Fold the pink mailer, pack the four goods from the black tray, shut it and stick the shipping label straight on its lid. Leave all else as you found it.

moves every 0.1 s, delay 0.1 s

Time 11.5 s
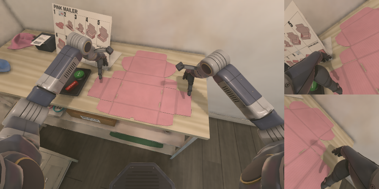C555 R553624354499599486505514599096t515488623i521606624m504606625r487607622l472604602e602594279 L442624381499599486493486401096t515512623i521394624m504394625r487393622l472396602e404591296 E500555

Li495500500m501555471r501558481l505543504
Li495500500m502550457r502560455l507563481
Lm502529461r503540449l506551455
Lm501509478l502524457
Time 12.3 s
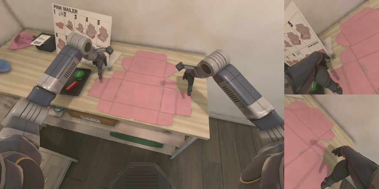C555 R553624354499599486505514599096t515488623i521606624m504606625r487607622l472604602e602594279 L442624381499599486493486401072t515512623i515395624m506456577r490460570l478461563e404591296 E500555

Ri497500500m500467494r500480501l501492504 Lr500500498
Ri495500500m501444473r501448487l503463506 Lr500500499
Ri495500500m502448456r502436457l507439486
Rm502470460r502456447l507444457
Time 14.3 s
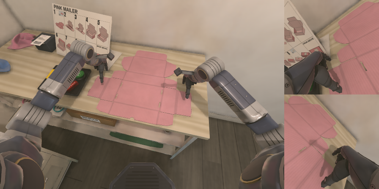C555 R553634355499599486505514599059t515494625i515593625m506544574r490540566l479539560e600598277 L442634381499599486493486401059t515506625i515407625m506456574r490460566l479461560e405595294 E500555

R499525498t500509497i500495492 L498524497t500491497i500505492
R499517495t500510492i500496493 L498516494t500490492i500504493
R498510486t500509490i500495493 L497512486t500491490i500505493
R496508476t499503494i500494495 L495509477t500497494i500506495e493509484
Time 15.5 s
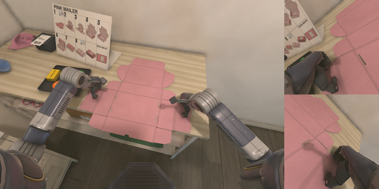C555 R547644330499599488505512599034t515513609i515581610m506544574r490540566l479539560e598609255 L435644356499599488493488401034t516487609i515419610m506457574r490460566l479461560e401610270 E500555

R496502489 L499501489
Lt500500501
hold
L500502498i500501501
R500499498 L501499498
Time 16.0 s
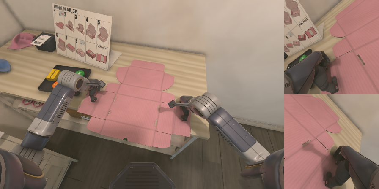C555 R546644327499599488505512599034t515513609i515581610m506544574r490540566l479539560e598610252 L434644353499599487493487401034t516487609i515419610m506456574r490460566l479461560e401612266 E500555

R500483500e504495513 L503484497
R500467505i500498501e505491524 L506469495499502500500
R496465518501499501500i500499500e502490535 L514473479499506500500
R493474531502498502500e499489540 L521486461499509500500
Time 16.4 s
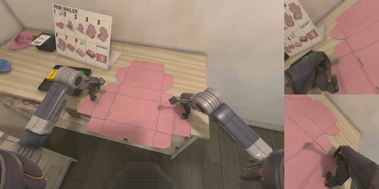C555 R546636328499599487505513599034t515513609i515581611m506544574r490540566l479539560e599608257 L436637352499599487492487401034t515487609i515420611m506456574r490460566l479461560e399610268 E500555

R490488541502497502500e496490538 L525493452499511501500
R489498546503497503500e493490533 L526495451499511501500
R487502549504497504500e491491531 L526496450499511500500
R486503550505497503500e489491531 L525496449498512500500e507509475
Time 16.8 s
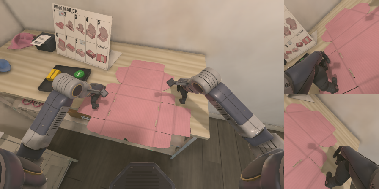C555 R542630345496599489501511599034t515513609i515580611m506544574r490540566l479539560e597603273 L446633334496599486478486404033t515487609i515420611m506456574r490460566l479461560e401614259 E500555

R486503550505497503500e488490530 L525496450498512500500e505506478
R487503549505497503500e487489529 L524496451498511500500e503504480
R487503549505497503500 L525496451498511500500e500501483
R488502550504497504500 L524496454499511500500
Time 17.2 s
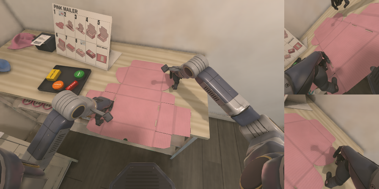C555 R535631367492600494496506600034t515513609i515580611m506544574r490540566l479539560e592598287 L456631313493599486462484409033t515487609i515420611m506456574r490460566l479461560e404617249 E500555

R488503550504497504500 L515498471499507500500
R487504549505497503500
R487505550505497503500 L500500498
R488504550505497503500e471482527
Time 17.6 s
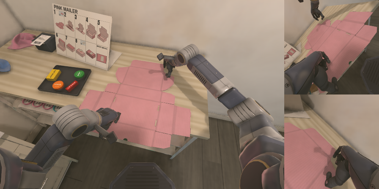C555 R529633389487599498491500600034t515513609i515580611m506544574r490540566l479539560e582593300 L463630300492599486453484414033t516487609i515420611m506456574r490460566l479461560e402616245 E500555

R490502546505497502500e469480526
R491501543505498502500
R494501530504499502500
R499500512
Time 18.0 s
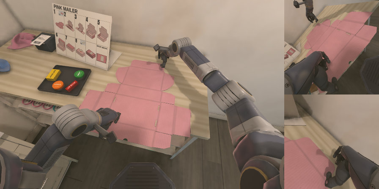C555 R523634410482598503486495599034t515513609i515580611m506544574r490540566l479539560e568584311 L463630300492599485452483414033t516487609i515420611m506456574r490460566l479461560e403616245 E500555

R503500502
hold
hold
Rt506503502i500504501m500500502
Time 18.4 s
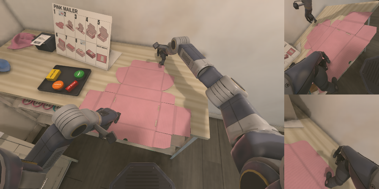C555 R523634414482598504486493599034t515513609i515580611m506544574r490540566l479539560e565583313 L463630300492599485452483414033t516487609i515420611m506456574r490460566l479461560e403616245 E500555

Rt531519503i501520505m499501517r500498506l500500502
Rt550540495i503540502m498533547r498510535l499501517
Rt549559479i509553489m498586541r494553553l492524541
Rt522567466m499605510r493597531l482566535
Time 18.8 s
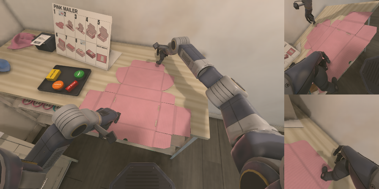C555 R523634414482598505486493599030t555537611i517609616m505555609r490541587l479538569e565583312 L463630300492599485452483414033t515487609i515420611m506456574r490460566l479461560e403616245 E500555

Rt493557467i508520488m500580482r494595497l481578512
Rt484534480i504508493m501527485r498549485l485557490
Rt490512492i502500499m500504496r500514489
Rt496502500i500482509m500488508r501497502l498506494
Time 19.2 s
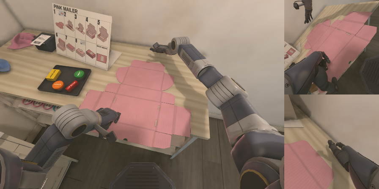C555 R523634414482598505486493599029t563600575i525639601m504649606r483638604l460613595e565583312 L463630300492599485452483414033t515487609i515420611m506456574r490460566l479461560e403616245 E500555

Rt502497503i498458512m500466512r502480509l502493504
Rt504495505i497449503m501447507r503457509l506473509
Rt502496504i498460495m500454499r503451502l509460504
Rt503497501m500470491r502464494l507464497
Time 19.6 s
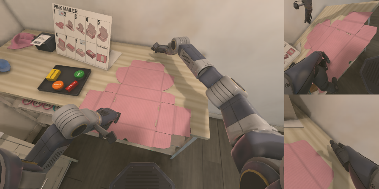C555 R523634414482598505486493599000t561600577i524601612m505614620r485617613l461608596e565583312 L463630300492599485452483414033t515487609i515420611m506456574r490460566l479461560e403616245 E500555

Rt502498501i500493497m500487494r501482494l504479494
Rr500493497
Rr500497498l501495497
R499506498500499500500r500498498l501497498 L504508491e489492497
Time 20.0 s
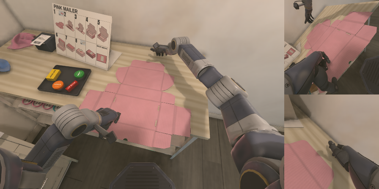C555 R523634414482598505486493599000t564596579i523581605m505585611r487580608l467572593e565583312 L463630300492599485452483414033t516487609i515420611m506456574r490460566l479461560e403616245 E500555

R498518498 L508520479e473479491
R497523499 L508527478e470475492
R498520500 L503528486500499500500e474476498
R500512500 L500525494e480480505
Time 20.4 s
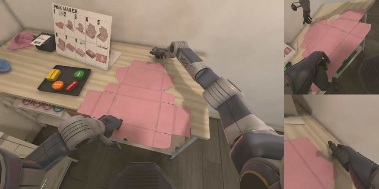C555 R522640414482598504485493599000t565596580i523581605m505584611r487578606l468569591e562585312 L465637294492599485453483414033t515487609i515420611m506456574r490460566l479461560e394609242 E500555

R501505499 L500520499e484483509
L500515500e490489508
R500499498 L500512499i500499500
Rt501499500 L500508499
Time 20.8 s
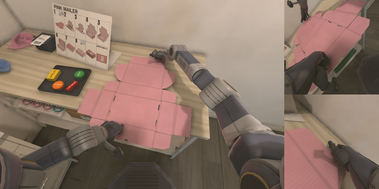C555 R522644414482598504485493599000t564596580i523581605m505584611r487578606l468569591e560585312 L465647293492599485453483413033t515487609i515420611m506456574r490460566l479461560e386602245 E500555

R499499497t500499500 L500504499
R498499491 Li500499500
R496499482
R496497477
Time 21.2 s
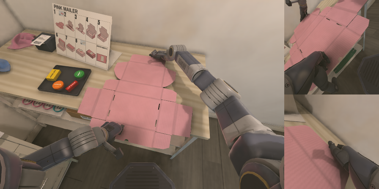C555 R521644412482598504485493599000t564596579i523581605m505584611r487578606l468569591e562586312 L466648293492599486453484413033t515487609i515420610m506456574r490460566l479461560e386601245 E500555

R495494478 Li500498501
R497494485 L500493499
R498497493t500501500 L500481500
L497473505500501500500
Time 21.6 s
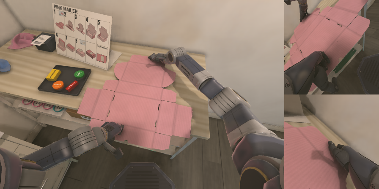C555 R520642405482598505485492599000t564595579i523581605m505584611r487578606l468569591e569591307 L465647293492599485453483413033t515487609i516420610m506456574r490460566l479461560e386601245 E500555

R500499499 L491473512501502500500
L482481521502503499500i500501500
L473492531503504498500
Rt500499500 L468498538503504498500e487483491
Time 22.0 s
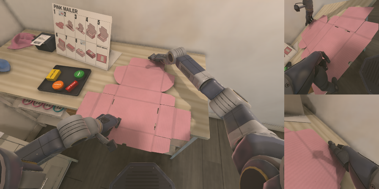C555 R519642404482598504485493599000t564596580i523581605m505584611r487578606l468569591e570591306 L461637299492599487451485414034t515487609i515419611m506456574r490460566l479461560e385600246 E500555

L467500541504504497500
L467500541504504497500
L467499540504504498500
L468498539504504498500
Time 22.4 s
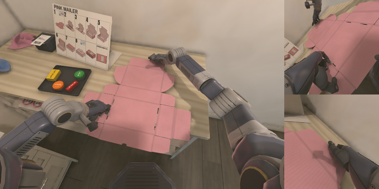C555 R520642404482598504485493599000t564595579i523580605m505584611r487578606l468569591e570591307 L447637317495600492445491417034t516487609i515420611m506456574r490460566l479461560e380593244 E500555

L468499539505504498500e499499508
L469503536504504498500
L472508532504504498500
L481513522503503498500
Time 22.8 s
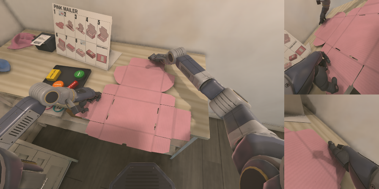C555 R519642404482598504485493599000t564595579i523581605m505584611r487578606l468569591e570591306 L433637334498600498440497420034t516487609i515420611m506456574r490460566l479461560e379590248 E500555

L493519509
L499520501
L501516499
L500512498
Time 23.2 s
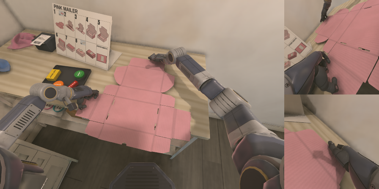C555 R519642404482598504485493599000t564595579i523580605m505584611r487578606l468569591e570591306 L428644341501600500438501422034t516487609i515420610m506456574r490460566l479461560e380593249 E500555

hold
hold
hold
Lt500500502
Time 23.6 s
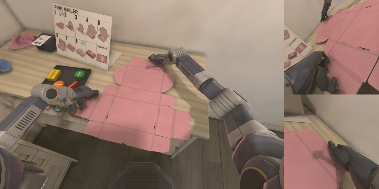C555 R519642404482598504485493599000t564595579i523581605m505584611r487578606l468569591e569591307 L428644342501600501438501422034t515487608i515419609m506456574r490460566l479461560e380594250 E500555

L500511499499500501500
Lt500500503i499501503
R500500502i500500499
Lt500500503
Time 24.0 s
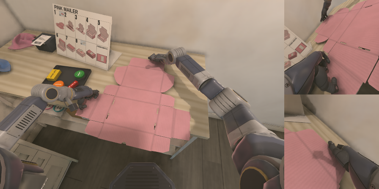C555 R519642405482598504485493599000t564595579i523580605m505584611r487578606l468569591e569591308 L428644342500600502438501422034t515487609i515420610m506456574r490460566l479461560e380594251 E500555

hold
hold
R495484490 Lt500499503i499499502
R491467480e518496496
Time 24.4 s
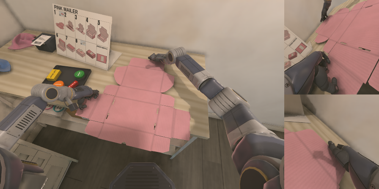C555 R519642404482598504485493599000t564595579i523581604m505584611r487578606l468569591e569591308 L428644342500600501438501422034t515488609i515421610m506456574r490460566l479461560e380594251 E500555

R492457480i500499501e519491498
R494455482e514489501 Li499498502
R494453482e512488502 L499512498
R493453479i500497500e511487502 Lt501498503
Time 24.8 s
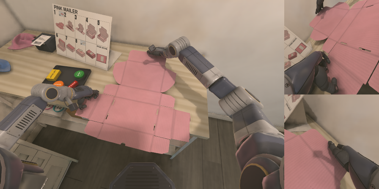C555 R516623396482598505486492599000t564595579i523582605m505584611r487578606l468569591e576588306 L428644342500600501438501422034t515488609i515421610m506456574r490460566l479461560e380594251 E500555

R493456475500497501500e512489500 Li499497503
R492459472501496502500
R492462468501495502500 Lt501498503
R491463466500493502500i501499499 Li499497502
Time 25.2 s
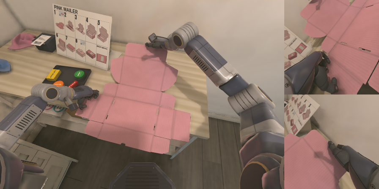C555 R514604385479598506482491598000t564595579i523580605m505584611r487578606l468569591e581584306 L428644342500600501438501422034t515487609i515421610m506456574r490460566l479461560e380594251 E500555

R490466465500492504500
R489470463501491505500e510497495 Lt502498502i499496502
R489473461501490506500e512500492
R488476459500488508500e510504491
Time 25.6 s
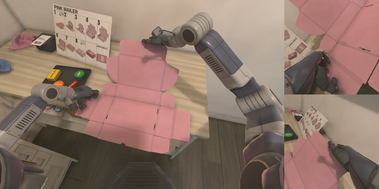C555 R509589369473596504471488595000t564595579i523580605m505584611r487578606l468569591e586583304 L428644342500600501438501422034t515487609i515420610m506456574r490460566l479461560e380594251 E500555

R488481458500487509500i500499500
R489486458500486510500
R489489458499485511500
R488491457498485511500 Li499496502
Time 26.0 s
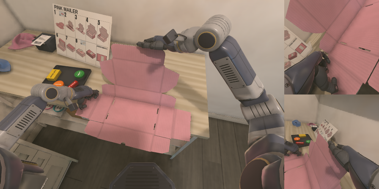C555 R504581350459591498455482587000t564595579i523580605m505584611r487578606l468569591e590587299 L428644342500600502438501422033t515487609i515420610m506456574r490460566l479461560e380594251 E500555

R488496459497486510500e501519484
R489501461496486510500i500501500e500520482
R490503463495485511500 Lt503498503
R490504465495485511500
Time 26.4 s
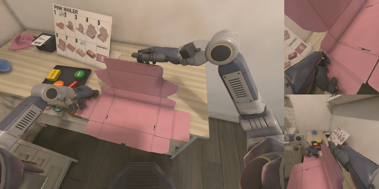C555 R499580331447583484441477577000t564595579i523580605m505584611r487578606l468569591e590596291 L428644342500600502438501422033t515487609i515420610m506456574r490460566l479461560e380594251 E500555

R490508469494486510500
R491512473493486509500 Li499496502
R492514476492486509500
R493516480491486508500
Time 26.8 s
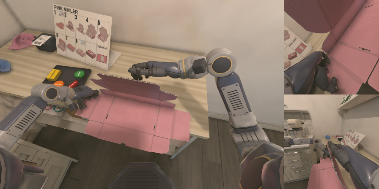C555 R495583317440572465429473565000t564595579i523581605m505584611r487578606l468569591e586607283 L428644342500600501438501422033t515486609i515420610m506456574r490460566l479461560e380594251 E500555

R493520485490487507500 Lt503499502
R494523489489488506500
R494529492492490504500e491511487
R495535495497492501500 Lt504499502
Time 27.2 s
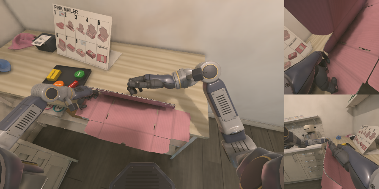C555 R493591309442559444421473555000t564595579i523581605m505584611r487578606l468569591e580615276 L428644342500600501438501422033t515486609i515420610m506456574r490460566l479461560e380594251 E500555

R497541501503494497500
R499545507507495495500
R500545515509497495500
R501543522509498495500
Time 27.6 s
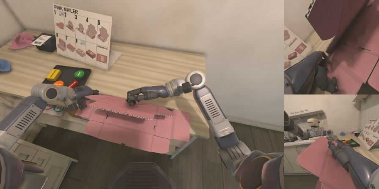C555 R492610310449564443415474546000t564595579i523581605m505584611r487578606l468569591e577618271 L428644342500600502438501422033t515486609i515420610m506456574r490460566l479461560e380594251 E500555

R503540525508498495500e502495510
R505537525508498495500e504493512
R505532522509498495500
R503527517509499496500 Lt504500503
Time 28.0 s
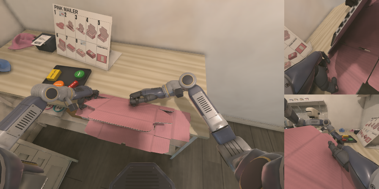C555 R494627321455574450412474540000t564595579i523581605m505584611r487578606l468569591e577617274 L428644342500600502437501422033t515486609i515420610m506456574r490460566l479461560e380594251 E500555

R503523513510500496500
R502519509511500497500
R500513503507500497500m499499502
hold
